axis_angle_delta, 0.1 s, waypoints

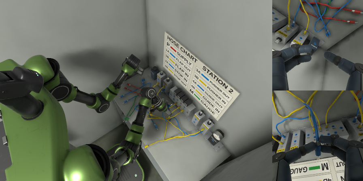R 584 -10 206, 50 0 -87, 12 99 7, 5, tips 0 -11 127, 12 11 131, -12 12 130. L 572 333 243, 39 0 -92, -46 87 -19, 25, tips 0 22 130, 12 -20 131, -12 -20 131. Base. Camera 212 -380 1277, 22 48 -85, 83 -54 -10

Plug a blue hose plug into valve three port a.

right position: 0.0 0.0 -2.0; rotation: 0.27 -0.59 -0.76 1.3; gripper: 0.0; thumb: 0.0 0.9 -0.6; index: 0.0 -0.9 -0.5; middle: 0.0 -0.9 -0.5
left position: 0.0 0.0 -2.0; rotation: 0.11 0.18 -0.98 0.2; thumb: 0.0 0.0 0.0; index: 0.0 0.0 0.0; middle: 0.0 0.0 0.0
base: 0.0 0.0 0.0
